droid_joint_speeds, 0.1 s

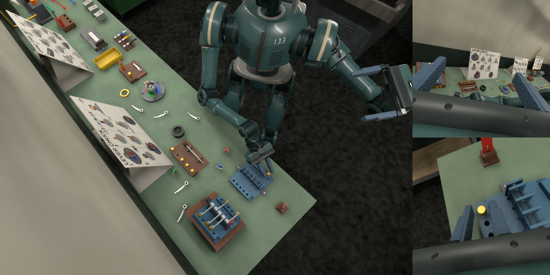R joints 39 -3 -51 86 -155 62 7, 521 158 43, 49 59 -64, 77 -64 0, 26. L joints 59 55 9 98 -61 84 -4, 413 305 501, 44 -90 -7, -87 -44 22, 110. Torso joints 436. Base. Camera 888 92 1062, -39 -21 -90, -33 94 -7

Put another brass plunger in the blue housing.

[0.00, 0.00, 0.00, 0.00, 0.00, 0.00, 0.00, 0.75, 0.00, 0.00, 0.00, 0.00, 0.00, 0.00, 0.00, 0.00, 0.000, 0.000, 0.000, 0.00]
